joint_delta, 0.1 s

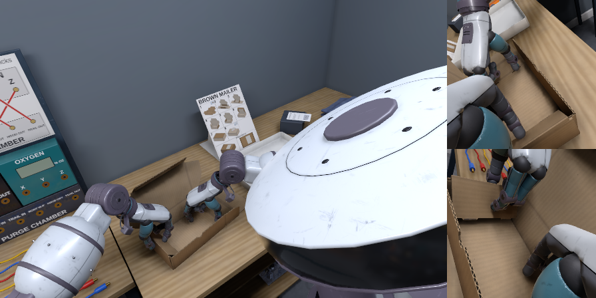R joints 68 42 -50 113 57 -68 5, 667 -76 22, 1 0 -100, 65 76 1, 50, tips 21 10 153, 21 105 154, 9 54 93. L joints 85 45 -63 108 83 -74 -27, 649 100 61, -1 14 -99, -13 98 14, 12, tips 21 -36 153, 23 -81 155, 8 -54 93. Torso joints 453. Base. Camera 16 202 808, 70 -42 -57, -56 -82 -9

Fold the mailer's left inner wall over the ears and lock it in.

R490500495491493512493499t502501500i501501501m500500500 L485513512510507523506508t501507500i499493500m500500500 T499 B500500500
